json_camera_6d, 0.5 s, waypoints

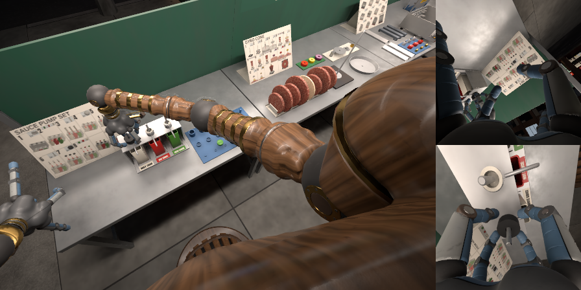R -438 -36 935, 0 51 86, -51 74 -44, 62, tips 0 -41 179, 41 0 179, 0 40 179, -41 -1 179. L -640 191 690, -38 -22 90, -87 43 -26, 57, tips 0 39 179, 146 0 158, 0 -38 179, -145 0 158. Base. Camera 1773, 0 -52 -86
{"right": {"position": [-0.438, -0.036, 0.935], "rotation": [0.859, 0.440, -0.261, -0.512, 0.736, -0.443], "gripper": 0.062, "thumb": [0.000, -0.041, 0.179], "index": [0.041, 0.000, 0.179], "middle": [0.000, 0.040, 0.179], "ring": [-0.041, -0.001, 0.179]}, "left": {"position": [-0.640, 0.191, 0.690], "rotation": [0.329, 0.876, 0.352, -0.865, 0.429, -0.260], "gripper": 0.057, "thumb": [0.000, 0.039, 0.179], "index": [0.146, 0.000, 0.158], "middle": [0.000, -0.038, 0.179], "ring": [-0.145, 0.000, 0.158]}, "base": [0.000, 0.000, 0.000]}

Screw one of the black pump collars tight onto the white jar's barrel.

{"right": {"position": [-0.439, -0.036, 0.935], "rotation": [0.904, -0.365, 0.221, 0.427, 0.774, -0.468], "gripper": 0.062, "thumb": [0.000, -0.041, 0.178], "index": [0.041, 0.000, 0.179], "middle": [0.000, 0.040, 0.179], "ring": [-0.041, -0.001, 0.179]}, "left": {"position": [-0.640, 0.191, 0.689], "rotation": [0.329, 0.876, 0.352, -0.865, 0.429, -0.260], "gripper": 0.058, "thumb": [0.000, 0.039, 0.179], "index": [0.146, 0.000, 0.158], "middle": [0.000, -0.039, 0.179], "ring": [-0.146, 0.000, 0.158]}, "base": [0.000, 0.000, 0.000]}
